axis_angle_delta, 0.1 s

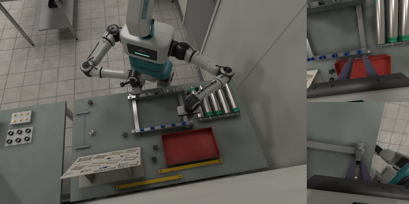R 317 7 921, 0 0 -100, -88 -48 0, 15. L 419 390 1019, 0 0 -100, -48 88 0, 40. Base. Camera 875 345 2127, -41 -15 -90, -34 94 -1

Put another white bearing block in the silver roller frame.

right position: 0.0 0.0 0.0; gripper: 3.0
left position: 0.0 0.0 0.0
base: 0.0 0.0 0.0
